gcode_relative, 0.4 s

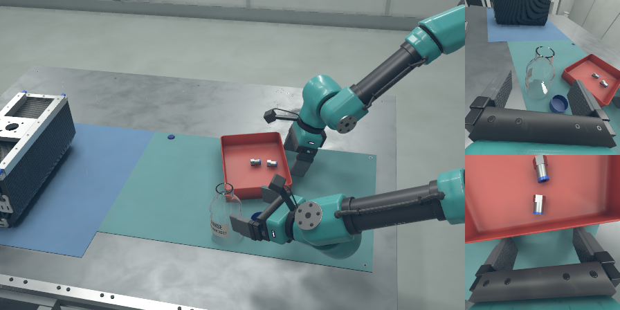R 836 -198 27, 34 6 -94, 17 -99 0, 94. L 922 90 118, 82 -53 -21, -54 -84 0, 94. Camera 862 901 881, 9 -79 -61, -100 -9 -4

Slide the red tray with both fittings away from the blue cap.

T1 G91 G1 X52.4 Y-3.5 Z0.3 A1.1 B-5.4 C0.0 S93.7
T2 G91 G1 X0.2 Y0.5 Z0.8
